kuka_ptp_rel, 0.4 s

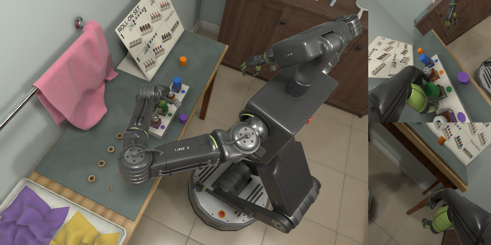R joints 31 91 -80 113 -120 9 -172, 316 -381 717, 0 0 -100, 87 49 0, 33, tips 15 23 124, 23 71 125, 6 71 125, -10 41 66, -21 39 60. L joints 103 64 -115 118 99 -41 -18, 414 188 891, 0 2 -100, -44 90 1, 36, tips 15 -12 124, 15 -81 125, 6 -44 74, -10 -40 66, -21 -39 60. Torso joints 374. Base. Camera -45 611 1836, 31 -39 -87, -71 -70 6

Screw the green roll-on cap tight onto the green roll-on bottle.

R: PTP_REL {A1 0.01, A2 0.01, A3 -0.01, A4 0.02, A5 -0.10, A6 0.00, A7 0.10}
L: PTP_REL {A1 -0.77, A2 0.27, A3 0.42, A4 10.15, A5 -35.52, A6 -6.54, A7 55.87}
